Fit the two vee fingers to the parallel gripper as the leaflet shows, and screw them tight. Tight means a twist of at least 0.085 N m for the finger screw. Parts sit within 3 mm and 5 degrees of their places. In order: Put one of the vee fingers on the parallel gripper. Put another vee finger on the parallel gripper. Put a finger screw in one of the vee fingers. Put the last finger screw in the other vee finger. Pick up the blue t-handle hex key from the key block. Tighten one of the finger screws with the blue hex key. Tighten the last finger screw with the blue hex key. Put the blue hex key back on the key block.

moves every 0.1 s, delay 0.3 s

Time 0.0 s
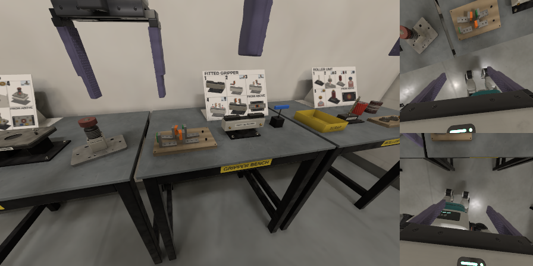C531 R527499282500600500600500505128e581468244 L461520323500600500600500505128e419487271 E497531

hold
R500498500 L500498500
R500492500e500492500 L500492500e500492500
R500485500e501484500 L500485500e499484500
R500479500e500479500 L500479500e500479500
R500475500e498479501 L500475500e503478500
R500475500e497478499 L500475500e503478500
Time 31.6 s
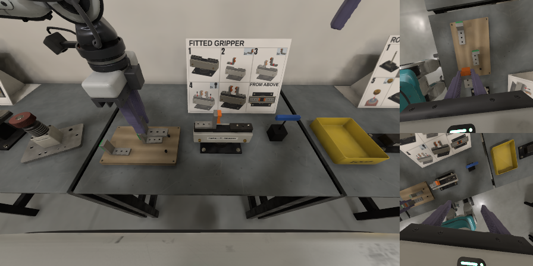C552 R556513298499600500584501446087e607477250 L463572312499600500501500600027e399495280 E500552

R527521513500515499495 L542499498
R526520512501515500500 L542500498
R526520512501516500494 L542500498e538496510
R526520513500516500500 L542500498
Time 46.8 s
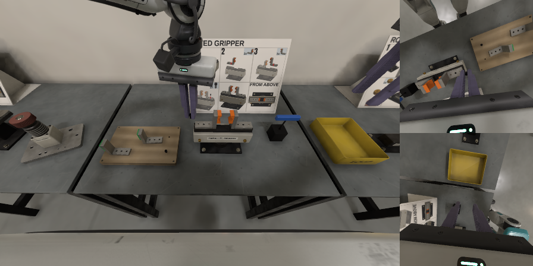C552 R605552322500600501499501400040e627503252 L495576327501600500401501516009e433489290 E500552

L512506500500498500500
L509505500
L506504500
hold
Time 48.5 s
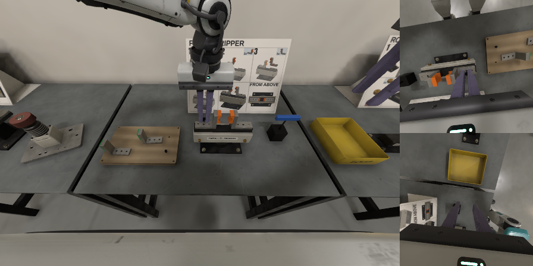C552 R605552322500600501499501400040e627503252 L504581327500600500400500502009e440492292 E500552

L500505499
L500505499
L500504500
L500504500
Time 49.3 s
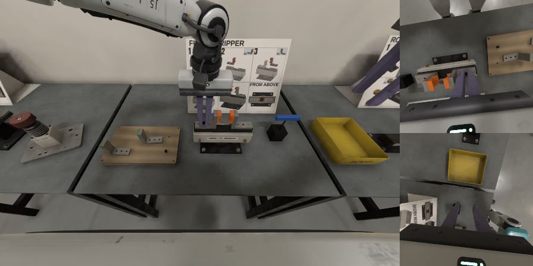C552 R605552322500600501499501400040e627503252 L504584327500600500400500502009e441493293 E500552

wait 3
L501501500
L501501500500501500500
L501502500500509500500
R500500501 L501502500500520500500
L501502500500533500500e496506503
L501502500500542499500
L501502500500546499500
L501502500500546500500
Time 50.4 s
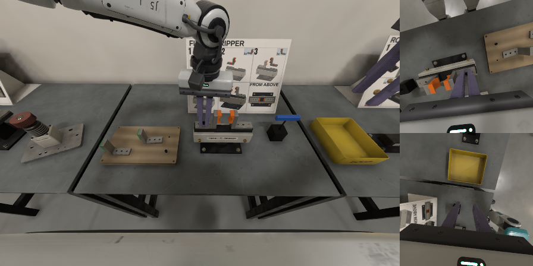C552 R605552322500600501499501400040e627503252 L504584327500600500403500522009e440495294 E500552

L501502500500546500500
L501502500499547500500
L501501500499547500500e496509504
L501501500500547499500
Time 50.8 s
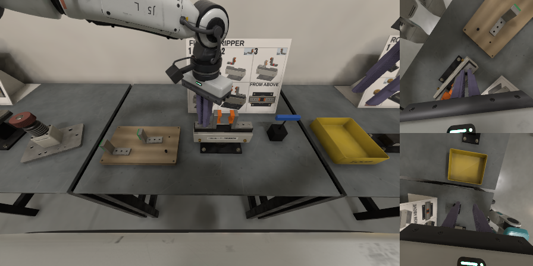C552 R605552322500600501499501400040e627503252 L503584327500600500432500573009e438498296 E500552

L501501500500547499500
L501501500500547500500
L501501500500547500500
L501501500499546500500e498508503
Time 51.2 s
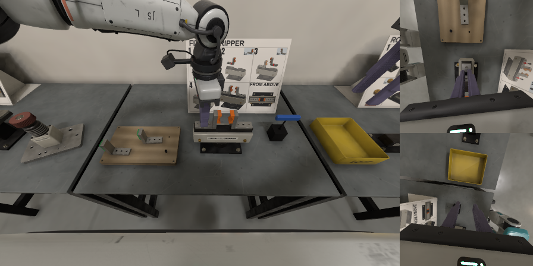C552 R605552322500600501499501400040e627503252 L503584327500600500503500600009e435503298 E500552

L501501500499546500500
L501501500500547500500
L501501500500547500500
L501501499500545500500
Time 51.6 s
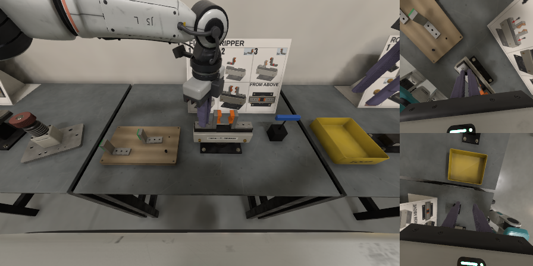C552 R605552322500600501499501400040e627503252 L503585327499600500560500580009e434506300 E500552

L501501500500537500500
L501501500499527500500
L501501500499514500500
hold
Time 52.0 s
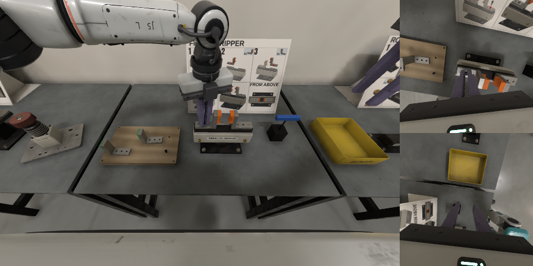C552 R605552322500600501499501400040e627503252 L503585328499600501599501517009e433511301 E500552

hold
L501501500500500499500
hold
hold
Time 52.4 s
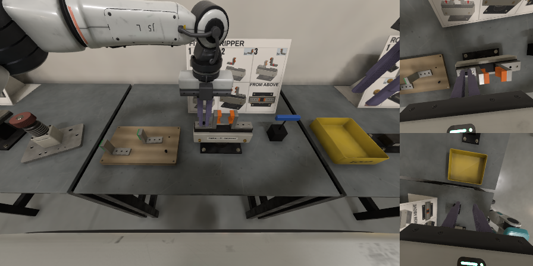C552 R605552322500600501499501400040e627503252 L503585328499600500600501499009e433512301 E500552

hold
hold
L501501500500500500507
hold
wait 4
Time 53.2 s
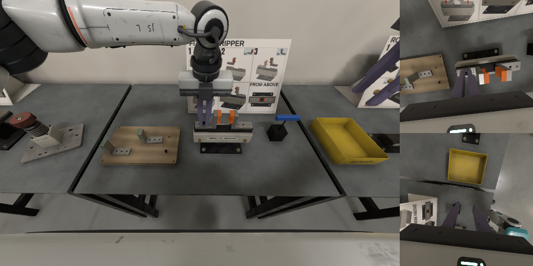C552 R605552322500600501499501400040e627503252 L503585328499600500600501498009e433512301 E500552

hold
hold
L500496500e500495498
L500492500
L500486500
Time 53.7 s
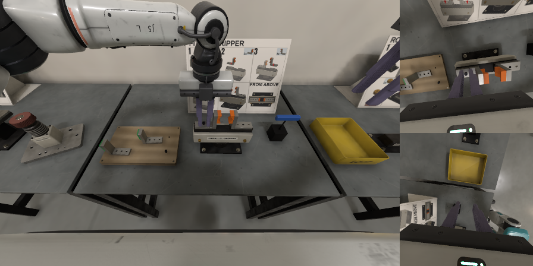C552 R605552322500600501499501400040e627503252 L503585328499600500600501498016e433512301 E500552

L499483499500499500500
L496486498500496500500
L492492497500493500500
L488496495500488500500
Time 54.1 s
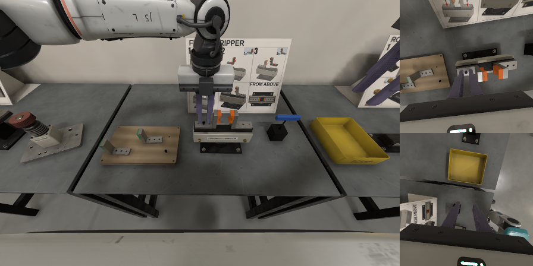C552 R605552322500600501499501400040e627503252 L503579328500600500600500499016e433508300 E500552

L484498494500484500500
L483499494500483500500
L485500494500484500500
L486501494499485500500
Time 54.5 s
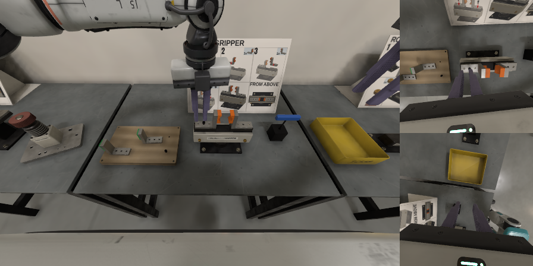C552 R605552322500600501499501400040e627503252 L498577326500600501599500516016e428506299 E500552

L487501494499485500500
L487502494500485500500e488494495
L487502494500485500504
L487503494500486500500
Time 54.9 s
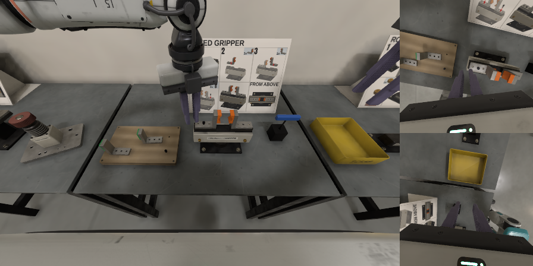C552 R605552322500600501499501400040e627503252 L491577323500600500592500539016e421505297 E500552

L488504495499486500500
L488504495499486500500
L488504495500485500500
L489505494500485500500
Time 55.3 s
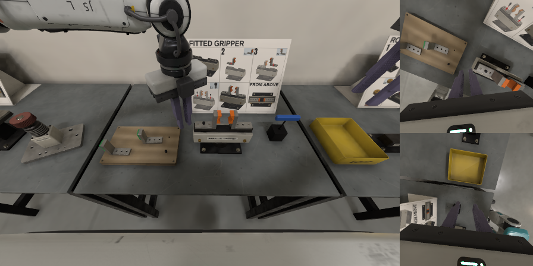C552 R605553322500600501499501400040e627503252 L486579320500600500581500558016e416504295 E500552

L489506495500486500500
L489506495500486500500
L489506495500485500500e492497495
L490506496500485500505
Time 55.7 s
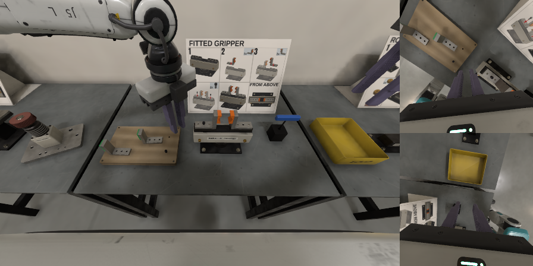C552 R605553322500600501499501400040e627503252 L481581318500600500566500575020e411503293 E500552

L491507496499486500500
L491510496499486500500
L491512497500486500500
L491514496500486500505
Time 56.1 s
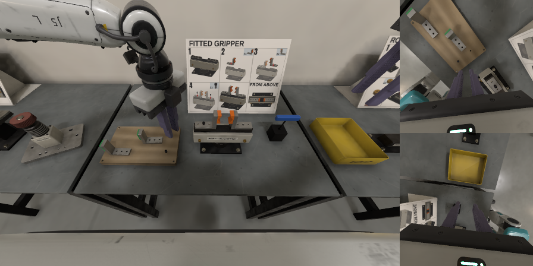C552 R605553322500600501499501400040e627503252 L477584316500600500548500588020e407503291 E500552

L491517496500485500497
L492519496500485500500
L492519496500486500500e497503499
L493519497500487500500
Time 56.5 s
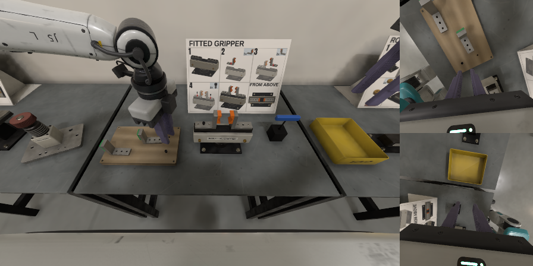C552 R605553322500600501499501400040e627503252 L473589314500600500530500595025e405504290 E500552

L494517498500488500500
L495514498500491500500
L496509499500494500500
L498504499
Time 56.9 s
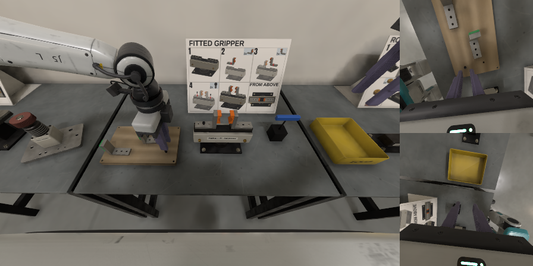C552 R605552322500600501499501400040e627503252 L470597313500600500510500600022e403506290 E500552

L500501500500499500500
hold
L500500500
hold
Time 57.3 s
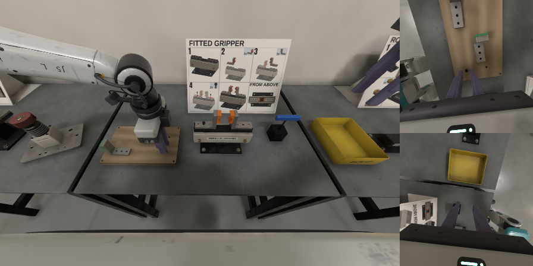C552 R605552322500600501499501400040e627503252 L469601312500600500502500600022e402508290 E500552

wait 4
L500504500500500500503
L500508500500500500497
L500510500
L500509500500500500496
L499509501
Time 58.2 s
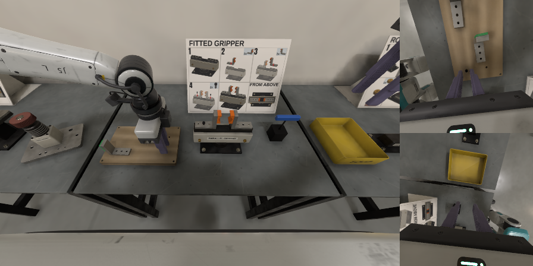C552 R605552322500600501499501400040e627503252 L469602312500600500502500600022e402508290 E500552

L499508501
L500505500
hold
hold
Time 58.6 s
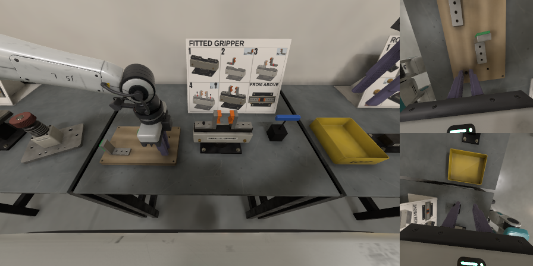C552 R605552322500600501499501400040e627503252 L468606312500600500502500600018e402510291 E500552

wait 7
L500500500500500500495
hold
hold
L500500500500500500496
hold
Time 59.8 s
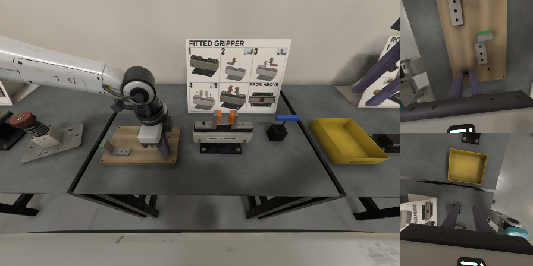C552 R605552322500600501499501400040e627503252 L469606312500600500502500600018e402511291 E500552

L500500500500500500497
hold
hold
hold
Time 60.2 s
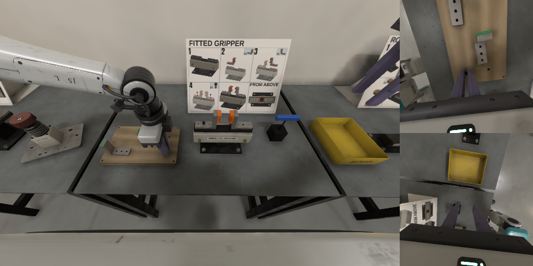C552 R605552322500600501499501400040e627503252 L469606312500600500502500600009e402511291 E500552

hold
R500498500 L500498500
R500492500e499490500 L500492500e501490500
R500484500e499481499 L500484500e502481500
R500477499e499478500 L500478500e501477500
R500475499e499479501 L500475500e499478499
R500477500e499479501 L500476500e499479499
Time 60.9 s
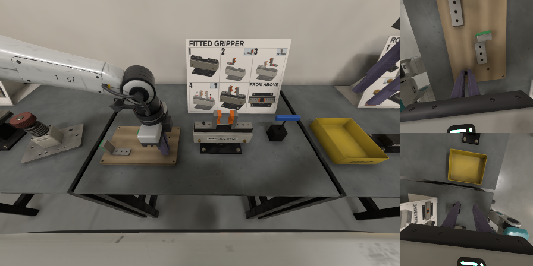C552 R605552322500600501499501400040e627503252 L469606312500600500502500600009e402510291 E500552

R500482500e500480501 L500481500e500481500
R500488500e501483500 L500488500e501484502
hold
hold
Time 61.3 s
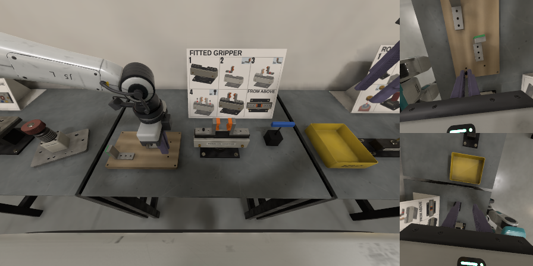C552 R605550322500600501499501400040e627501252 L469605312500600500502500600009e402508291 E500552

hold
hold
hold
Le498504501
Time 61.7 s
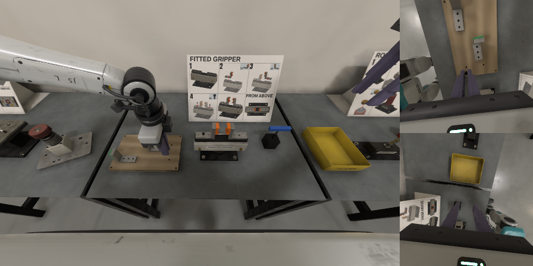C552 R605553322500600500499500400040e627503251 L469607312500600500502500600009e403510291 E500552

Le494516502
Le490526502
Le490529501
Le492529501
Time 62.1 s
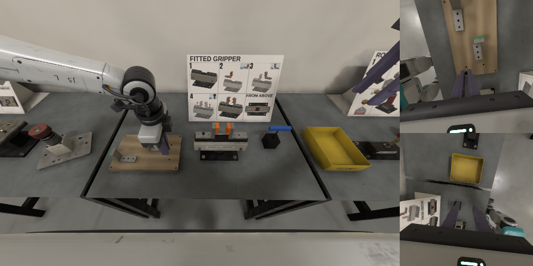C552 R605553322500600501499501400040e627503251 L469607312500600500502500600009e401513292 E500552

Le494530501
Le495530500
L500500500e497528500
L502496500500498500500
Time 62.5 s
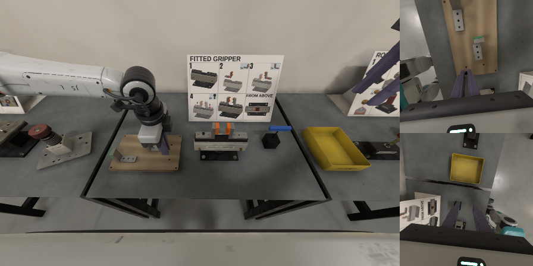C552 R605553322500600501499501400040e627503251 L469607312500600500502500600009e398526292 E500552

L504492500500495500500
L508487500500491501500
L511483500500488501500
L515482499500486500500
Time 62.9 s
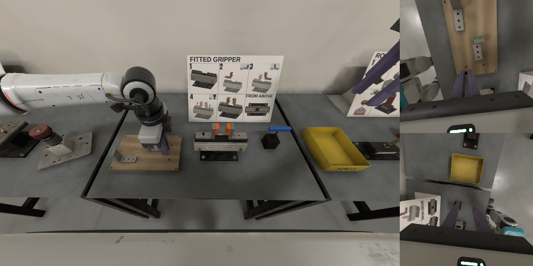C552 R605553322500600501499501400040e627503251 L469606312500600499499501600009e397533292 E500552

L517484499500485500500
L519487500500484500500
L521490500500484500500
L523492499500484500500
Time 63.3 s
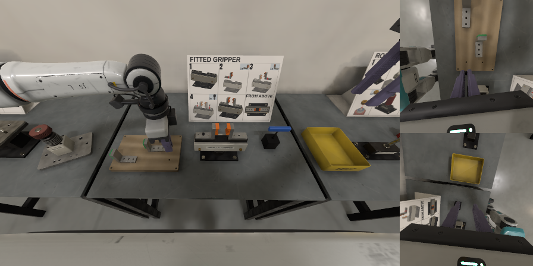C552 R605553322500600501499501400040e627503251 L475599312500600499481500598009e403529295 E500552

L524492499500485500500
L525493499500485499500
L525495499500484499500
L525497499500484500500
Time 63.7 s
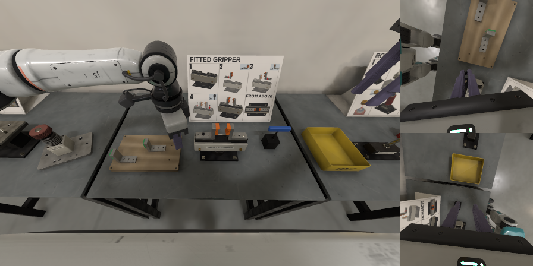C552 R605553322500600501499501400040e627503251 L484595312500600499457500590009e412527299 E500552

L526498499500485500500
L526499499500485500500
L526500499501484500500
L526500499501484499500
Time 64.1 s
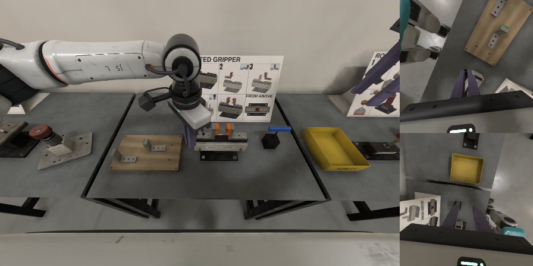C552 R605553322500600501499501400040e627503251 L495593311500600499437501578009e422526302 E500552

L526500500500485499500
L526499500500485500500
L527500500500484500500
L527500501501484500500
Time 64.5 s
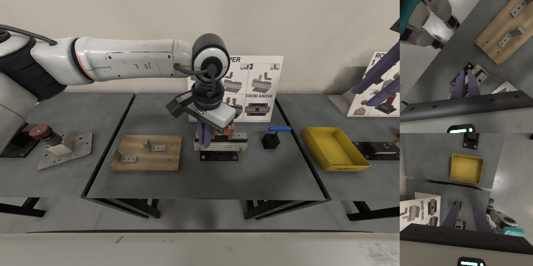C552 R605553322500600501499501400040e627503251 L507592311500600499420501561009e433525304 E500552

L526500502501484499500
L526499502500485499500
L527499503500484500500
L529500506500483500500
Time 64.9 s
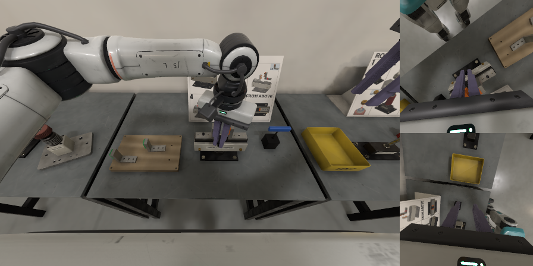C552 R605553322500600501499501400040e627503251 L519592311500600499408500540009e445525304 E500552

L530501509501482499500
L525502514501485499500
L518502519501490500500
L510503523500495500500
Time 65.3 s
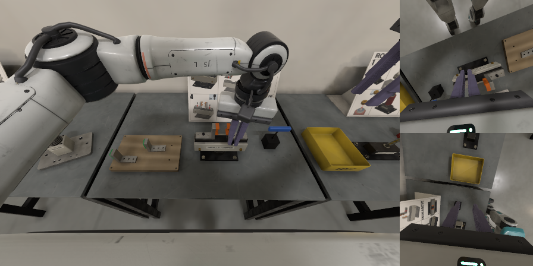C552 R605553322500600501499501400040e627503251 L531592314500600499401500515009e458525302 E500552

L503505524
L500506520
L500506513
L500503506
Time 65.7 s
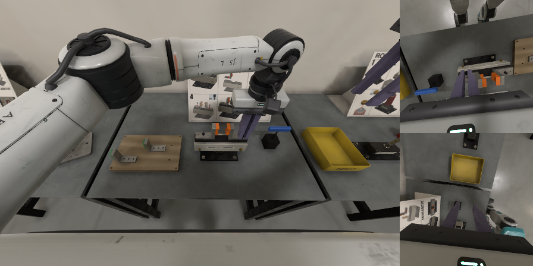C552 R605553322500600501499501400040e627503251 L538593322500600499400500502009e466526299 E500552

hold
hold
hold
hold
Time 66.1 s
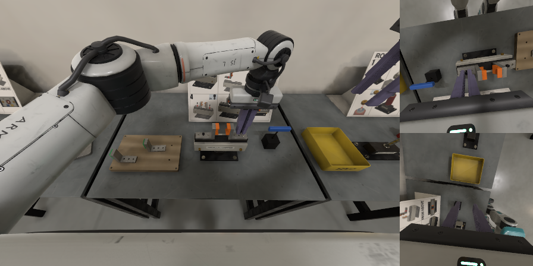C552 R605553322500600501499501400040e627503251 L538595327500600499400500502009e468527299 E500552

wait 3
L500502500
L501504500
L501505500
L501505500
L500505500
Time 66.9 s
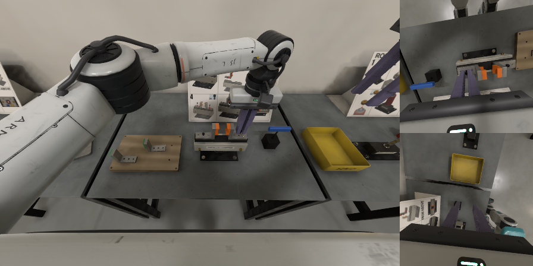C552 R605553322500600501499501400040e627503251 L538596327500600499400500502009e468528299 E500552

L500505500
L500504500
L500504500
L500504500
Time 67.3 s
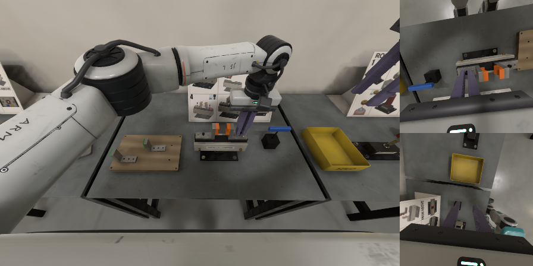C552 R605553322500600501499501400040e627503251 L538598327500600499400500502009e468529299 E500552

L500503500
hold
hold
hold
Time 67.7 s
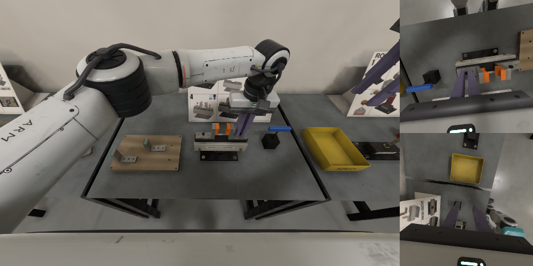C552 R605553322500600501499501400040e627503251 L538600327500600499400500502009e468530299 E500552

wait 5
L501502500500501500500
L501502500500509500500
L500502500500520500500
L500502500500532500500
L500502500500542500500
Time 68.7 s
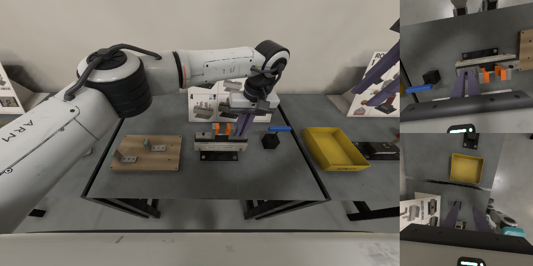C552 R605553322500600501499501400040e627503252 L538600327500600500400500508009e468530299 E500552

L500502500500546499500
L500501500500547500500
L500501500500547500500
L500501500500547500500
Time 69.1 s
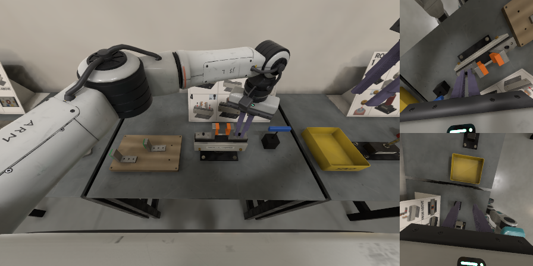C552 R605553322500600501499501400040e627503251 L538600327500600500415500553009e468530299 E500552

L500501500500547500500
L500501500500546500500
L500501500499546500500
L500501500499546500500
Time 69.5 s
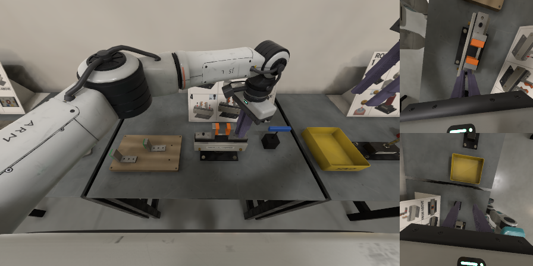C552 R605553322500600501499501400040e627503251 L537600327500600500479500598009e468530299 E500552

L500501500500546500500
L500501500500546500500
L500501501500546500500
L500501501500546500500
